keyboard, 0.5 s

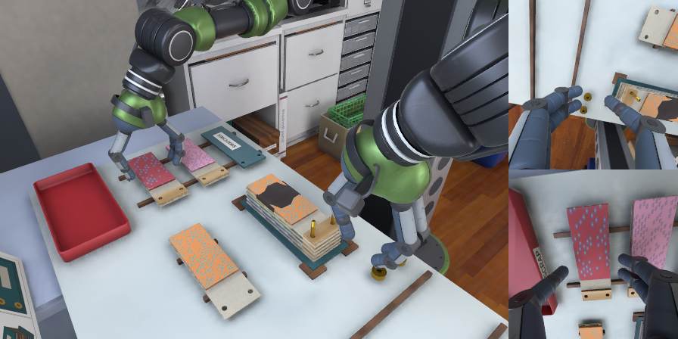R -208 392 549, 0 100 0, 81 1 59, 72, tips 0 -45 145, 12 44 147, -12 43 147. L 125 329 291, 0 100 0, -71 0 71, 32, tips 0 25 145, 12 -24 146, -12 -24 146. Base. Camera 446, -2 60 80, 100 3 0

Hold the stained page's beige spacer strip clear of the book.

R> d37 r39 s12 L> a15 r1 w30 e4
